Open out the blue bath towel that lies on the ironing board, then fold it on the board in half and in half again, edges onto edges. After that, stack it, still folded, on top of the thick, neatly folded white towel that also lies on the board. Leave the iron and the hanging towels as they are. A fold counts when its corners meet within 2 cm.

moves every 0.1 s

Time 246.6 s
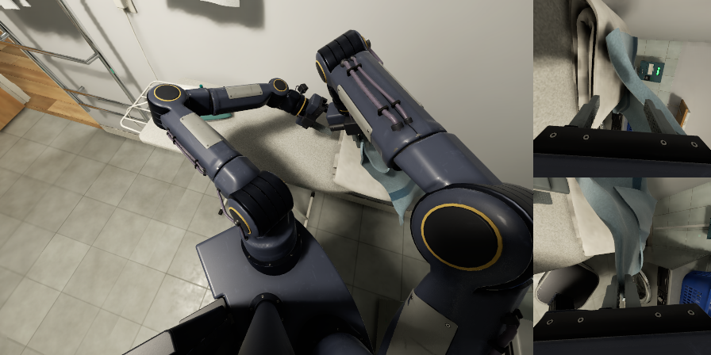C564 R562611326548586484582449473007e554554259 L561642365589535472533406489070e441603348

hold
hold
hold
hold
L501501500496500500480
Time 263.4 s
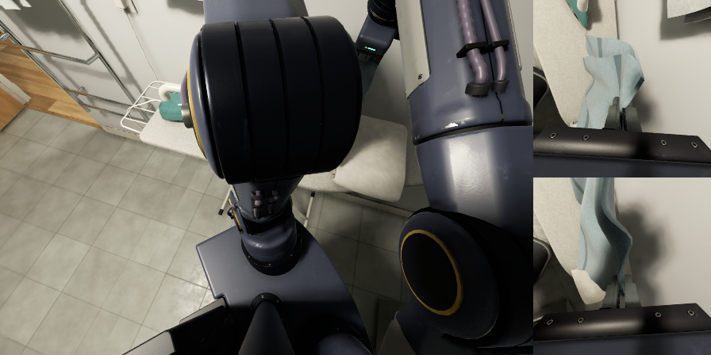C564 R551569352517587546538451578007e543544251 L500569378518587546540451578006e502527274

R496504509501491500500 L484505493501489500500
R497504507501492500500 L488504494500491500500e511502496
R497503505501494499500 L490504495500493500500e509501499
R498503503501495499500 L493503496501495500500e506501498
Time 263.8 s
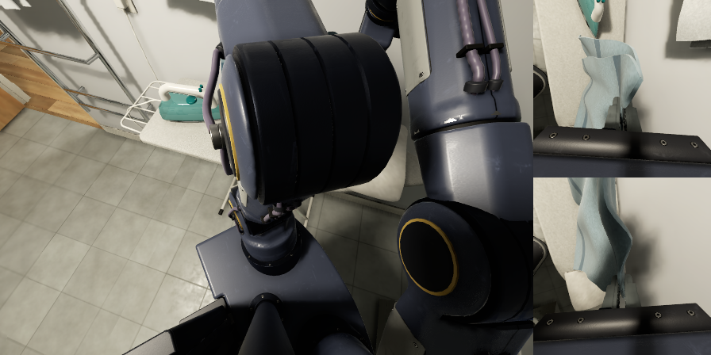C564 R550571356512587549529450582007e544547253 L495571376511587548529451582006e506527271

L495501497
R500501499500499500500 L498501498500499500500
hold
hold
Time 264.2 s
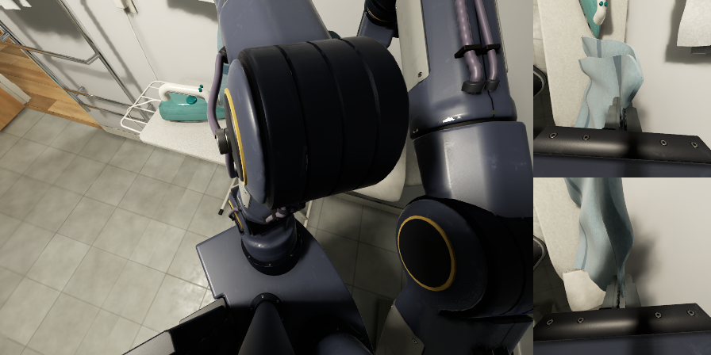C564 R549571357511586549527450582007e545547254 L494572375510587549527450582006e507528271

hold
hold
hold
hold
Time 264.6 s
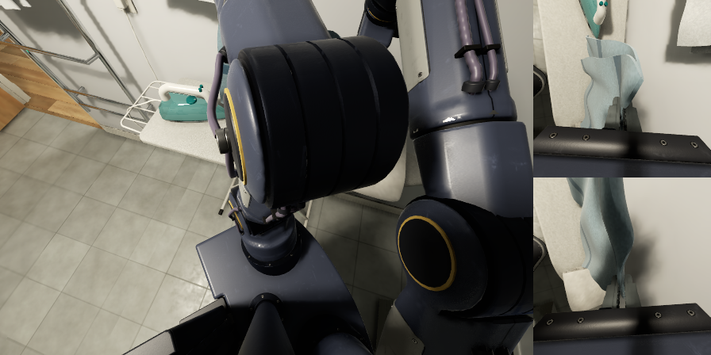C564 R549571357511586549527450582007e545547254 L494572375510587549527450582006e507528271

hold
hold
hold
hold
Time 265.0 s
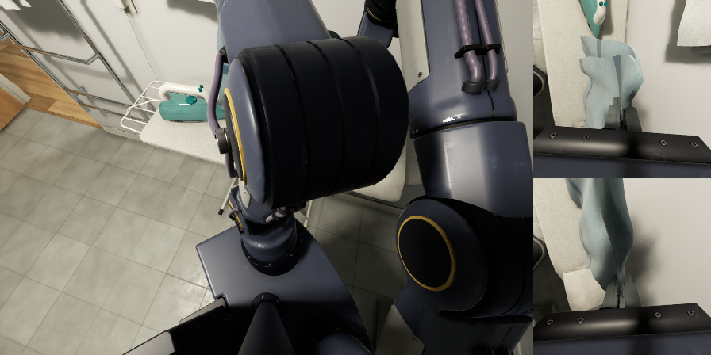C564 R549571357511586549527450582007e545547254 L494572375510587549527450582006e507528271

hold
hold
hold
hold
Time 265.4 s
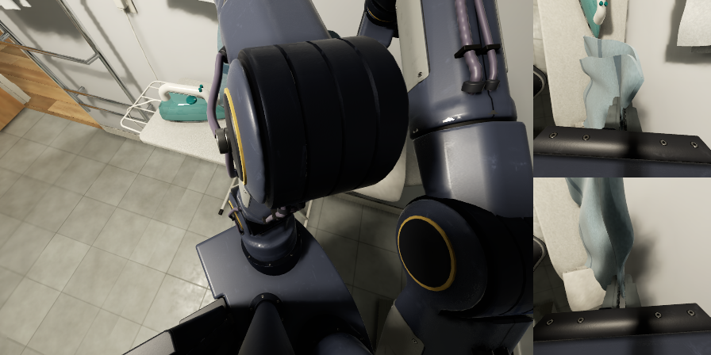C564 R549571357511586549527450582007e545547254 L494572375510587549527450582006e507528271

hold
hold
hold
hold
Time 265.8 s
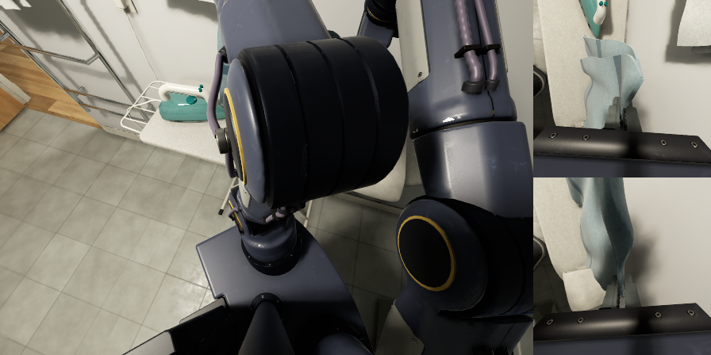C564 R549571357511586549527450582007e545547254 L494572375510587549527450582006e507528271

hold
hold
hold
hold
hold
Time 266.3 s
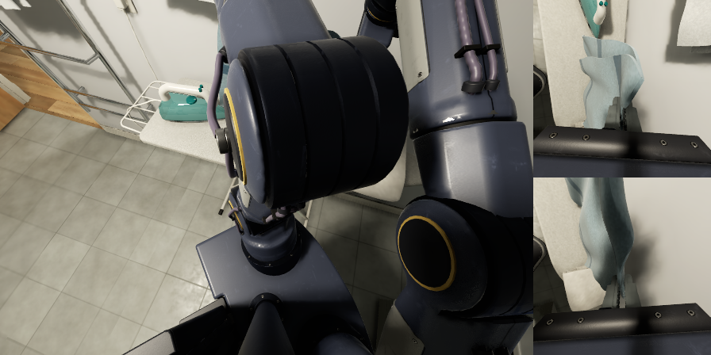C564 R549571357511586549527450582007e545547254 L494572375510587549527450582006e507528271

hold
hold
hold
hold
R500501505502500499500 L499500505502499499500
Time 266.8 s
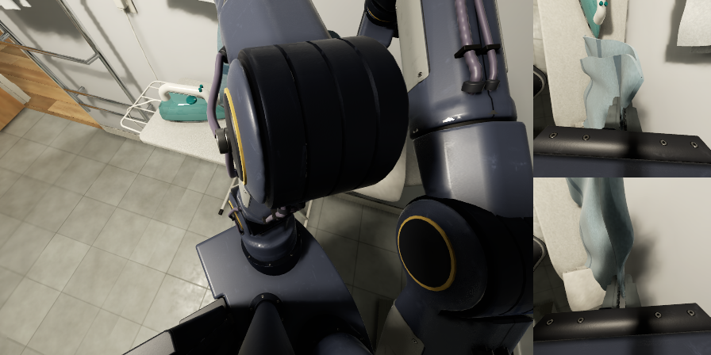C564 R549571357511586549527450582007e545547254 L494572375510587549527450582006e507528271

R500501513504500499500 L499500513504499498500
R500503522506500498500 L499502523506500498500
R500505525506499498500 L499505526506500498500
R497513511500499499500 L497513512501499500500
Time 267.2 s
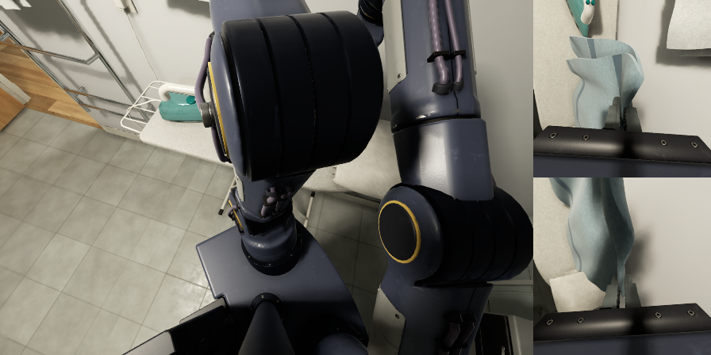C564 R550572366512583555526444579007e544554261 L494573384512583554526445579006e504526276

R494521493494500501500 L494520493495499502500
R492520478493500503500 L492520478493500502500
R491517471492500503500 L491517471492500502500
R490515467491500502500 L490514468491500503500
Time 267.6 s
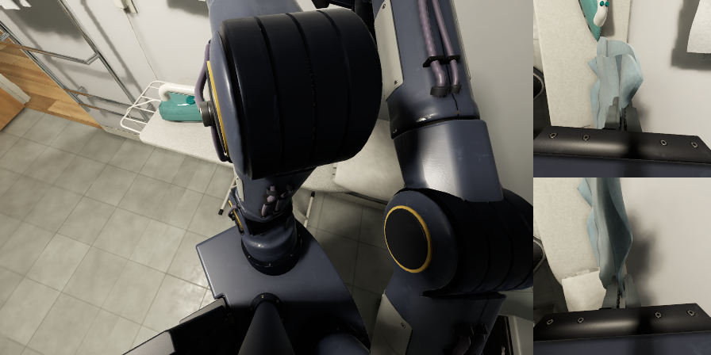C564 R547581360510588546527453584007e544550257 L491581378510588546527453584006e505527275

R490513468491500502500 L490513469491500503500e509502493
R490510467491500503500 L489511468491499503500
R490508467491500503500 L489508467490499503500
R490507468491500503500 L490506469491500503500
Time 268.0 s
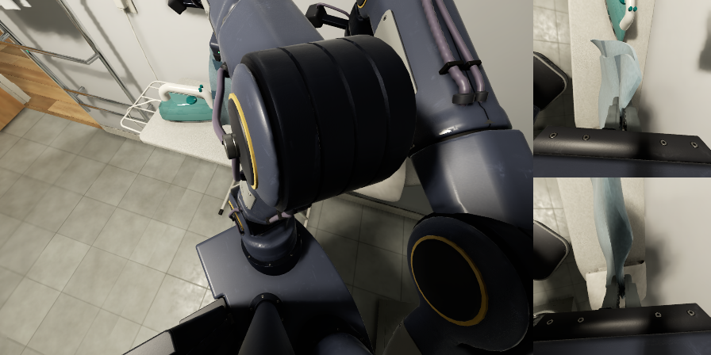C564 R542585347506594535529465589007e544543249 L486585365506594535529465589006e508528270

R491506471492500502500 L491505472492500503500
R493504478494500502500 L493503478493500502500
R495502483495500502500 L494503483494500502500
R498502490 L497502491497500501500
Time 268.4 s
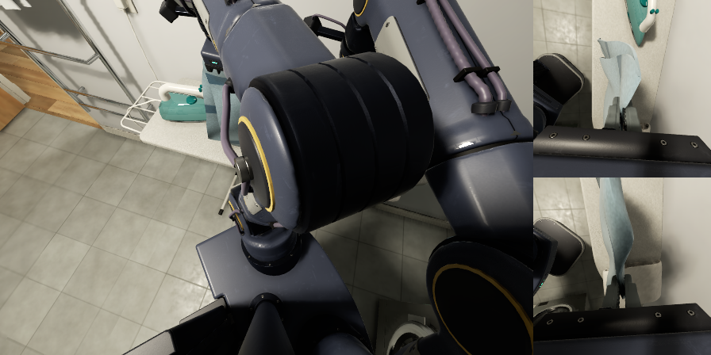C564 R539587337503597526530474592007e544540244 L483587356503597525530475592006e510529268

hold
R500501498499500500500 L500500498
hold
hold
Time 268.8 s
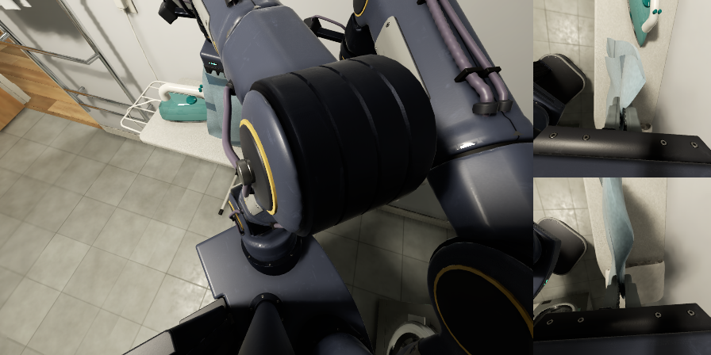C564 R539587337503597525530476592007e544540244 L483587355502597525530476592006e510529268

hold
hold
hold
R501500499
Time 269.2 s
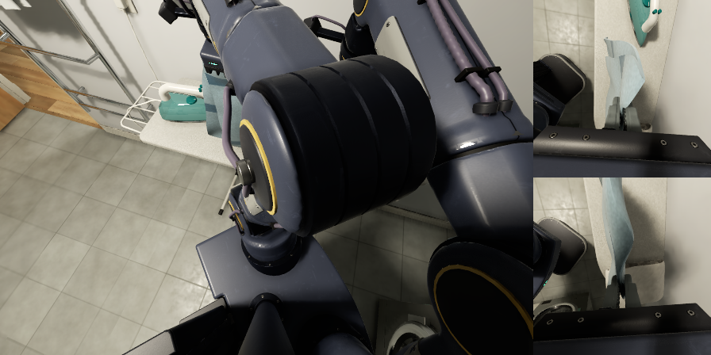C564 R539587337503597525530476592007e544540244 L483587355502597525530476592006e510529268

hold
R500500498
hold
hold
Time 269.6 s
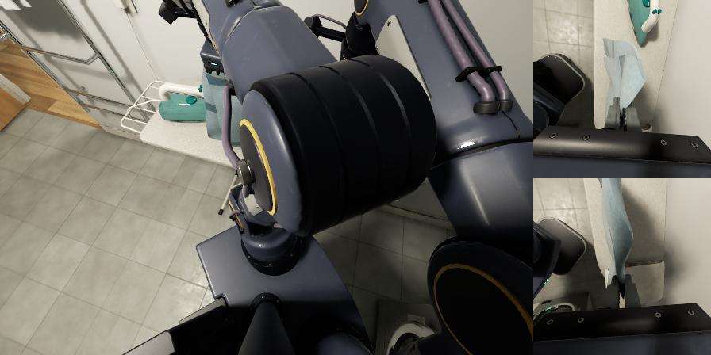C564 R539587337503597525530476592007e544540244 L483587355502597525530476592006e510529268

hold
hold
hold
hold
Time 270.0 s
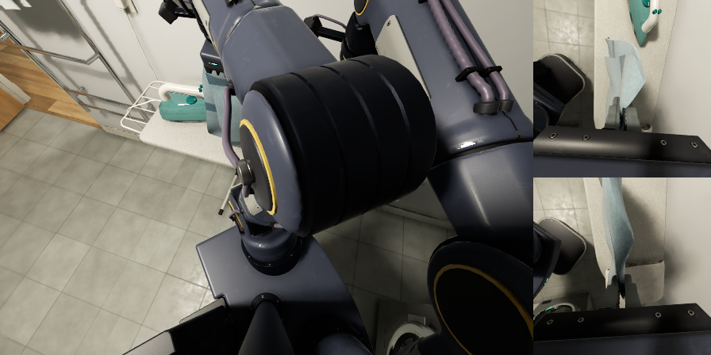C564 R539587337503597525530476592007e544540244 L483587355502597525530476592006e510529268

hold
hold
hold
hold
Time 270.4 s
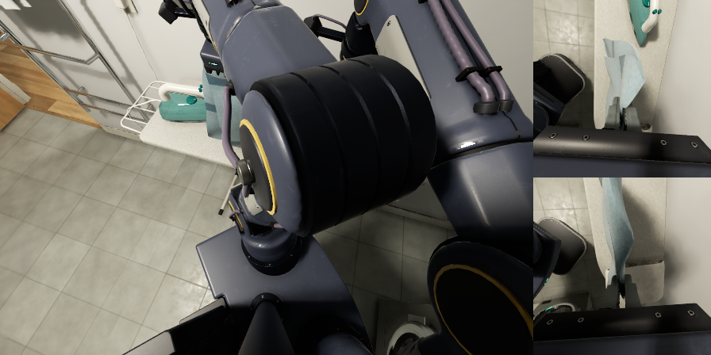C564 R539587337503597525530476592007e544540244 L483587355502597525530476592006e510529268

hold
hold
hold
hold
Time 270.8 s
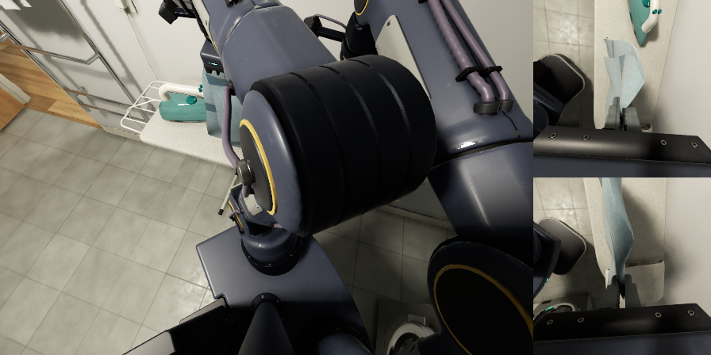C564 R539587337503597525530476592007e544540244 L483587355502597525530476592006e510529268

hold
hold
R496497491498500501500 L496497492497500501500
R492492483495500502500 L492492485495500502500
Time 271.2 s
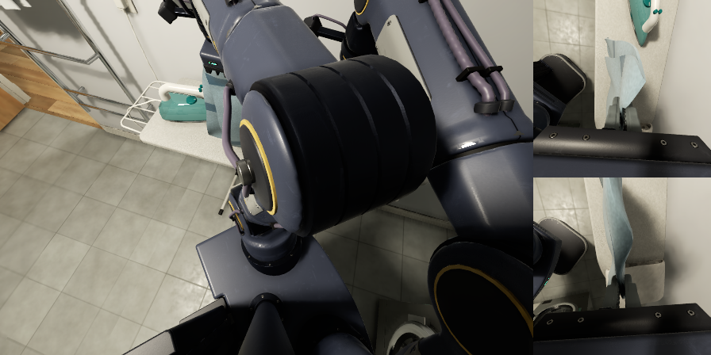C564 R539586336502597524530477592007e544539244 L482587354502597523530477593006e510529267

R487486475492500502500 L487487476493500502500
R483483469491500502500 L484485471491500503500
R482480467490500501500 L483484468490500503500e505501499
R484478467490500500500 L484484467490500501500e499501497
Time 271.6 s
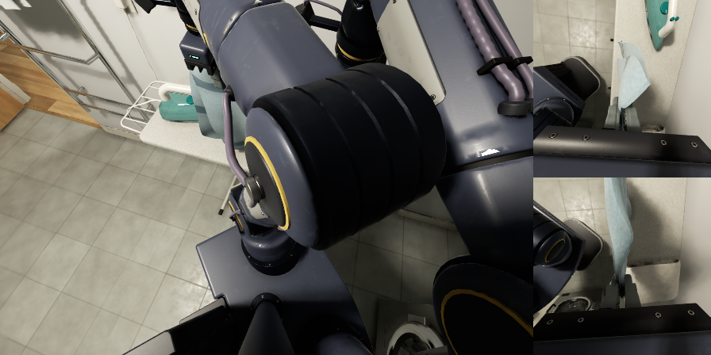C564 R532579324500599512531489595007e543538241 L476580343499599512531489595006e512529266

R487476469490500496500 L486488466489500496500e488499496
R489476470491501493500 L489494466489501491500e482498497
R491491476493501493500 L491507473491501492500e483499495
R494510482495500494500 L495521483494500495500e484501493
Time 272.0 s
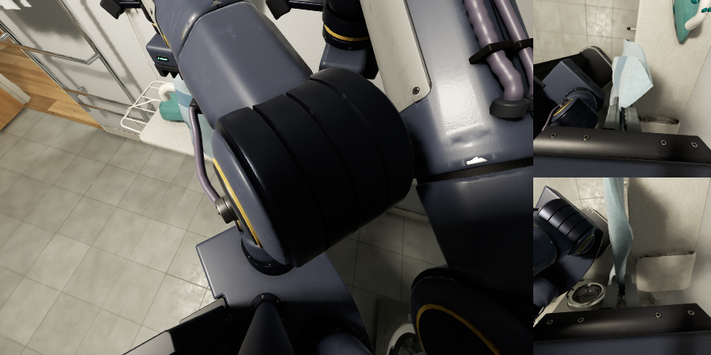C564 R527570313507600500531498595007e538537240 L471578331508600499531499595006e506529264

R498527490496500497500 L499531492
R501536497498500499500 L500536498
R502540501 L501537500
R501541501e499498496 L501538500
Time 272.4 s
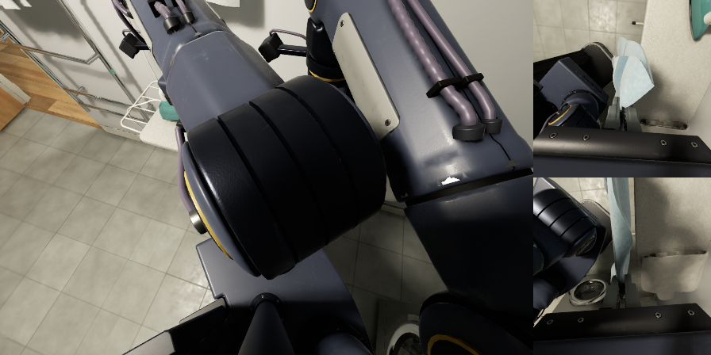C564 R527584311510599497531500595007e538535237 L471592329510599496531501595006e503529263

R501540500 L500537500
R501539500 L500537501
R502540503 L501537501
R503537508501500500500 L502535503
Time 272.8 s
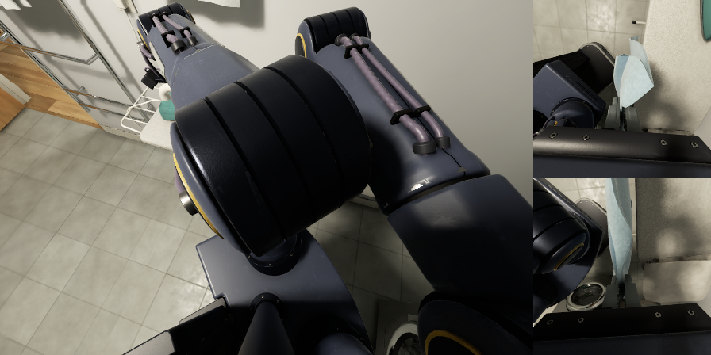C564 R527601312510599497531500595007e538536238 L471609330510599496531501595006e501528266

R507529519503499499500 L504531512502500500500
R510521530505498499500 L507526522504499499500
R512514535505498499500 L510518529505498499500
R513512537505498499500 L511513532505498499500
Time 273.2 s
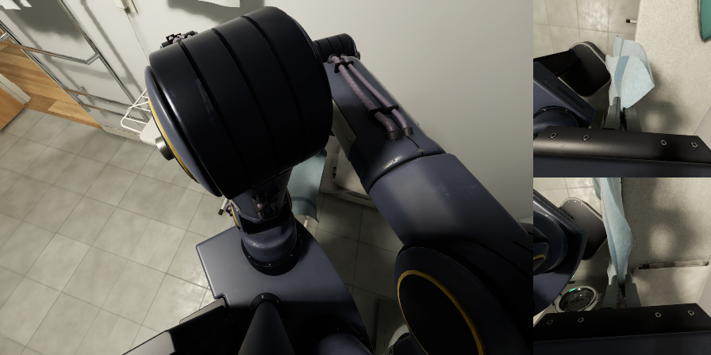C564 R531611324512599502529495596007e538541246 L474620338511599501529496596006e497526274

R513511537506498499500 L512510534505498499500
R512511536506498499500 L511509534506498499500
R512512536507498499500 L511511533507498499500
R512515536508498499500 L511513534508498499500
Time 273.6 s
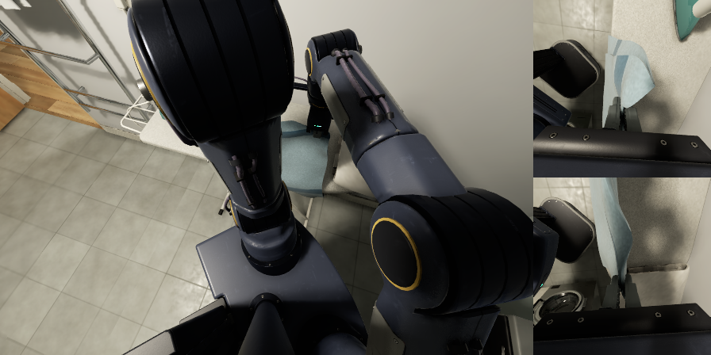C564 R536616340513599511526486596007e539550256 L479624353512599508527488596006e492526285

R512518534508497499500 L510514533509497499500
R511519533509497499500 L511516532510497499500
R511520534510497499500 L511517531510497500500
R511519533510497499500 L510517530510497500500
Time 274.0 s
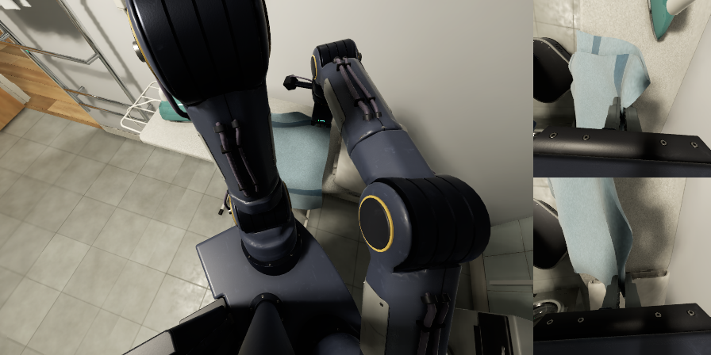C564 R541624355513596523522475594007e541558264 L484631368512597521523477595006e489526295

R510517531509497499500 L509516529510497499500
R509515528508498499500 L508514526509497499500
R506512521506498500500 L506510520507498500500
R505508514505499500500 L504507513505499500500
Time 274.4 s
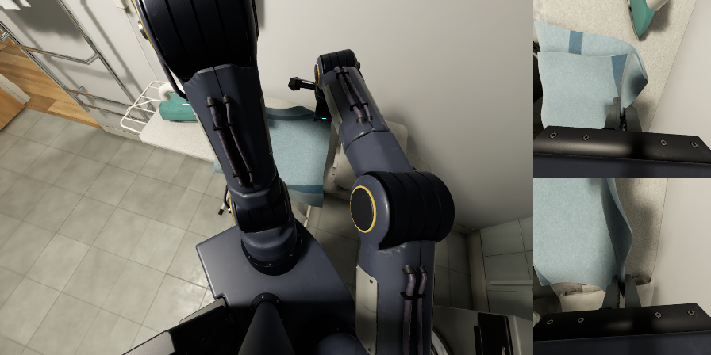C564 R545630366513594532519466592007e543567270 L487637378512594531519467592006e486528304

R503504506 L502504506
L501501501502499499500
hold
L499500499502500500500
